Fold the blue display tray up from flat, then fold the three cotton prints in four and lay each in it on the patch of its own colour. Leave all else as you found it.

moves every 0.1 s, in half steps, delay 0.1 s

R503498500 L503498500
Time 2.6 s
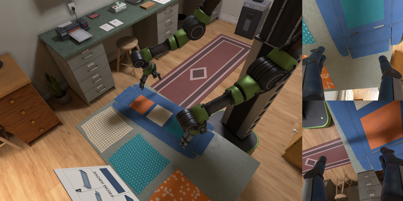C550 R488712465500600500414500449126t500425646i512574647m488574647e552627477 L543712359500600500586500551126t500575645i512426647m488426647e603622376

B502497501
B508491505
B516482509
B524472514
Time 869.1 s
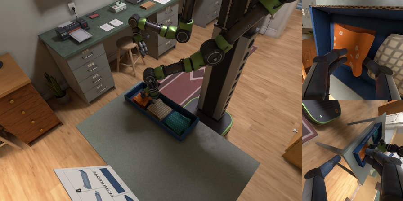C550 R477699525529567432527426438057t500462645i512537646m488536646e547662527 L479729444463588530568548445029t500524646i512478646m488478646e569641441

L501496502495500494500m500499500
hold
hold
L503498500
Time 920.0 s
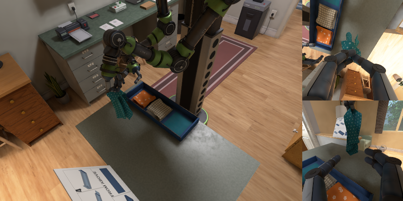C550 R457688445485507401401496515057t500462645i512537646m488536646e515660550 L450653396499600500451500413000t500507644i512499645m488496647e521646440

hold
hold
hold
hold
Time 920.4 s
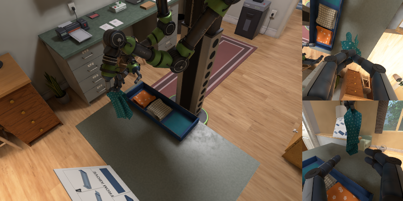C550 R457688445485507401401496515057t500462645i512537646m488536646e515660550 L450653396499600500451500413000t500507644i512499645m488496647e521646440

hold
hold
hold
hold
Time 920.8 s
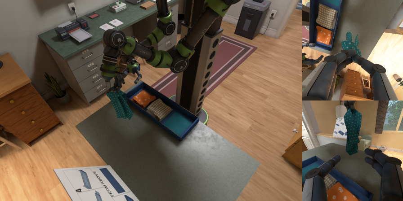C550 R457688445485507401401496515057t500462645i512537646m488536646e515660550 L450653396500600500451500413000t500507644i512499645m488496647e521646440

hold
hold
hold
hold
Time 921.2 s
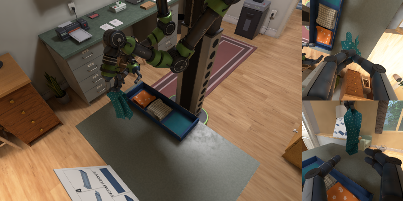C550 R457688445485507401401496515057t500462645i512537646m488536646e515660550 L450653396499600500451500413000t500507644i512499645m488496647e521646440

hold
hold
hold
hold
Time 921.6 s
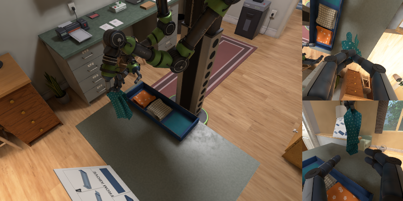C550 R457688445485507401401496515057t500462645i512537646m488536646e515660550 L450653396500600500451500413000t500507644i512499645m488496647e521646440

hold
hold
hold
hold
hold
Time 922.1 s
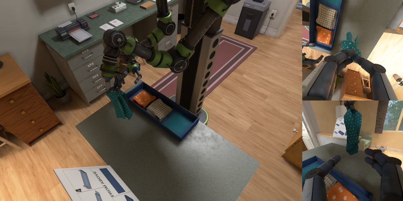C550 R457688445485507401401496515057t500462645i512537646m488536646e515660550 L450653396499600500451500413000t500507644i512499645m488496647e521646440

hold
hold
hold
hold
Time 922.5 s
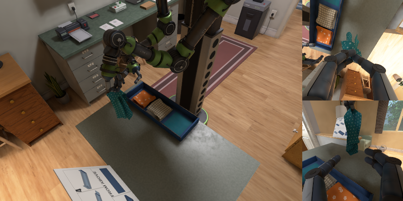C550 R457688445485507401401496515057t500462645i512537646m488536646e515660550 L450653396499600500451500413000t500507644i512499645m488496647e521646440

hold
hold
hold
hold
hold
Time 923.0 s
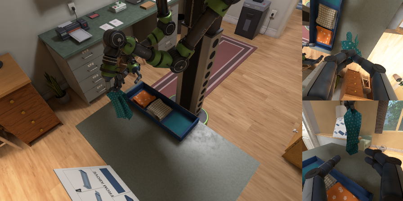C550 R457688445485507401401496515057t500462645i512537646m488536646e515660550 L450653396499600500451500413000t500507644i512499645m488496647e521646440

hold
hold
hold
hold
hold
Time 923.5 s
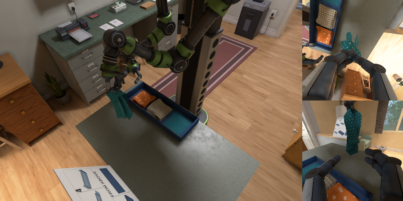C550 R457688445485507401401496515057t500462645i512537646m488536646e515660550 L450653396499600500451500413000t500507644i512499645m488496647e521646440

hold
hold
hold
hold
hold
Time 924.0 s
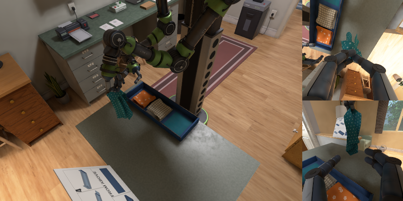C550 R457688445485507401401496515057t500462645i512537646m488536646e515660550 L450653396499600500451500413000t500507644i512499645m488496647e521646440

hold
hold
hold
hold
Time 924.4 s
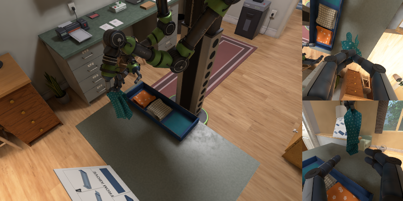C550 R457688445485507401401496515057t500462645i512537646m488536646e515660550 L450653396499600500451500413000t500507644i512499645m488496647e521646440

hold
hold
hold
hold
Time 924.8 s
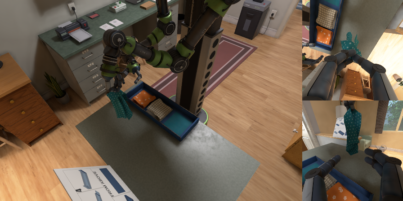C550 R457688445485507401401496515057t500462645i512537646m488536646e515660550 L450653396500600500451500413000t500507644i512499645m488496647e521646440

hold
hold
hold
hold
hold
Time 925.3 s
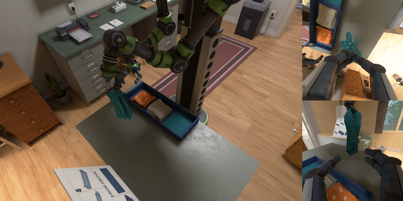C550 R457688445485507401401496515057t500462645i512537646m488536646e515660550 L450653396499600500451500413000t500507644i512499645m488496647e521646440

hold
hold
hold
hold
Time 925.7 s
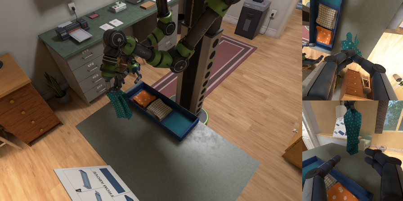C550 R457688445485507401401496515057t500462645i512537646m488536646e515660550 L450653396499600500451500413000t500507644i512499645m488496647e521646440

hold
hold
hold
hold
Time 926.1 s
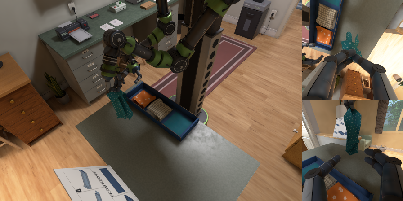C550 R457688445485507401401496515057t500462645i512537646m488536646e515660550 L450653396500600500451500413000t500507644i512499645m488496647e521646440

hold
hold
hold
hold
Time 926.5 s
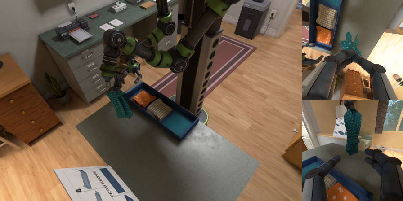C550 R457688445485507401401496515057t500462645i512537646m488536646e515660550 L450653396499600500451500413000t500507644i512499645m488496647e521646440

hold
R498498504 L498494501
R498484504e498480513 L498482501e514486483
R498466504e498462513 L498462501e514468483
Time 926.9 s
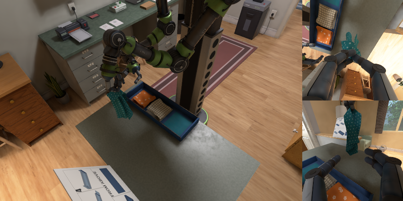C550 R457687445485507401401496515057t500462645i512537646m488536646e516660550 L450652396500600500451500413000t500507644i512499645m488496647e521646440

R498446504e498446513 L500446503e514452483
R498438504e499442514 L500436503e511446482
R498436504e499442514 L498436504e511446482
R495442504e496442514 L498440504e514448483
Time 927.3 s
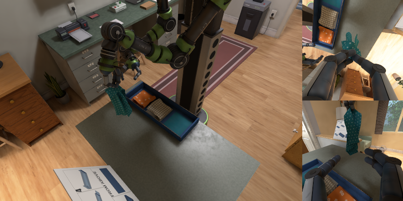C550 R458678445485507401401496515057t500462645i512537646m488536646e516651550 L450642396499600500451500413000t500507644i512499645m488496647e521637440

R495446504e496442514 L498446504e515450484
R495448504e495442512 L498448504e517450483
R497456503e495442512 L498456504e521452485
R498470504e495454512 L500470503e522466486
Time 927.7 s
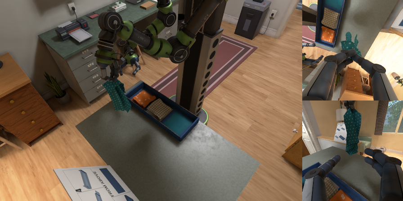C550 R457669445485507401401496515057t500462645i512537646m488536646e516642550 L450633396500600500451500413000t500507644i512499645m488496647e521628440

hold
R498498504 L500496503
hold
hold
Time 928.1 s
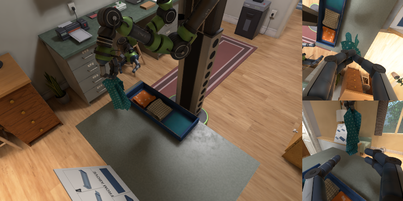C550 R457667445485507401401496515057t500462645i512537646m488536646e515639550 L450632396500600500451500413000t500507644i512499645m488496647e521625440

hold
hold
hold
hold
hold
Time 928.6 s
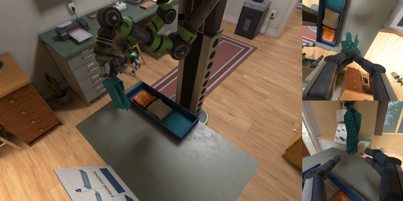C550 R457667445485507401401496515057t500462645i512537646m488536646e516639550 L450631396499600500451500413000t500507644i512499645m488496647e521625440

hold
hold
hold
R496512498500504500500t500498500i500502500m500502500 L497510503499490498500
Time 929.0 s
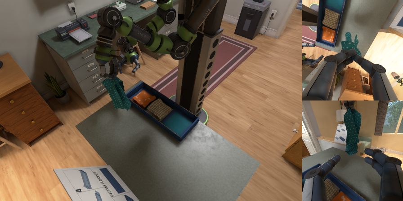C550 R457667445485507401401496515057t500462645i512537646m488536646e516639550 L450631396499600500451500413000t500507644i512499645m488496647e521625440

R496520493500508500500 L497520503499480498500
R497528487502512499500 L496530501500472500500
R497532487500514497500 L497534500500468500500
R496534485500514497500 L497534500500466500500
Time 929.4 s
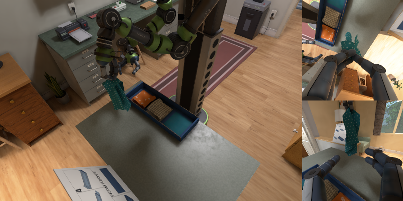C550 R457670444481507402402497519060t500461645i512538646m488538646e515639551 L450634396500600500460500408000t500507644i512499645m488496647e521625441

R496532485500514497500 L497534500500466500500
R496532485500514500500 L497534500500468500500
R496532485500514500500 L497534500500468500500
R496534485502514499500 L497532500499468498500
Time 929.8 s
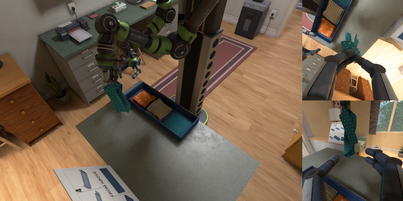C550 R457674441473507404404498527061t500461645i512538646m488538646e514639552 L449640395500600500477500403000t500507644i512499645m488496647e521625441

R496532485502514499500 L497532500499466498500
R497532487502514499500 L497532500500466500500
R497532487500514500500 L496534501500466500500
R496534485500516497500 L497534500500468500500
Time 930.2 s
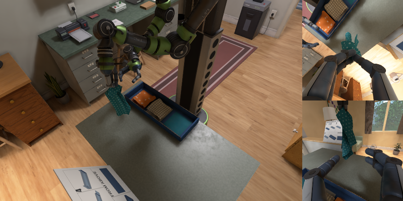C550 R456679438466508406406498534061t500461645i512538646m488538646e512639553 L449645395500600500496500400000t500507644i512499645m488496647e520625441

R496534485500516497500 L497534500500468500500
R496532485500514497500 L497534500500468500500
R496532485500514500500 L497534500500466500500
R496532485500514500500 L497534500500466500500
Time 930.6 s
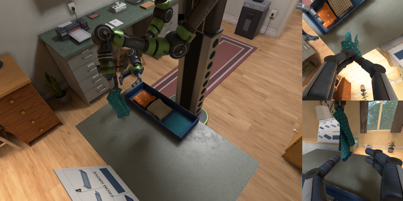C550 R456684435458508410409499542061t500461645i512538646m488538646e510639553 L449650394500600500514500401000t500507644i512499645m488496647e519624441

R496532485502514499500 L497534500500466500500
R496532485502514499500 L496534501502468499500
R496532485500514497500 L494534500500468500500
R494532484499514498500 L496532498500468500500
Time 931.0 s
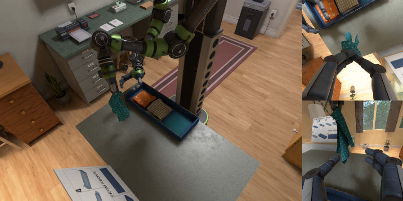C550 R455689432451508413413500549061t500461645i512538646m488538646e507640552 L449655394500600500532500405000t500507644i512499645m488496647e518623440

R494530487499514498500 L497532500500468500500
R495524491 L498524501500476500500
hold
hold
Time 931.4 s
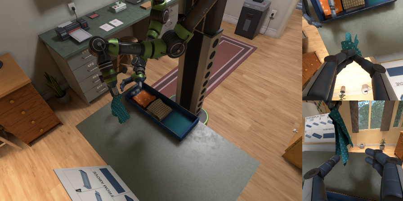C550 R455693429445508417416500555061t500461645i512538646m488538646e504640550 L448660393500600500546500411000t500507644i512499645m488496647e517622440

hold
hold
hold
hold
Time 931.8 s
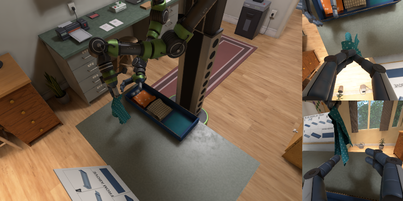C550 R455693429445509417417500555061t500461645i512538646m488538646e504640550 L448660394500600500547500412000t500507644i512499645m488496647e516622440

R495498504500500500500 L497502500
hold
R495498504
L497502503
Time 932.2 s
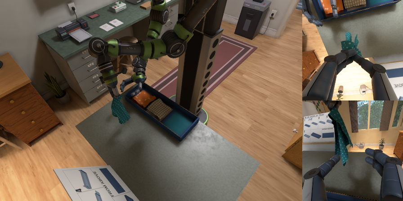C550 R455693429445509417417500555061t500461645i512538646m488538646e504640550 L448660393500600500547500412000t500507644i512499645m488496647e516622440

hold
hold
hold
hold
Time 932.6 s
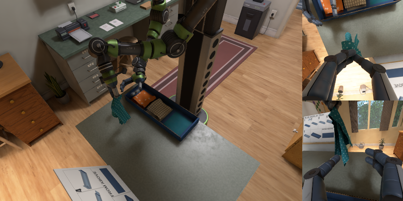C550 R455693429445509417417500555061t500461645i512538646m488538646e504640550 L448660393500600500547500412000t500507644i512499645m488496647e516622439

hold
hold
hold
hold
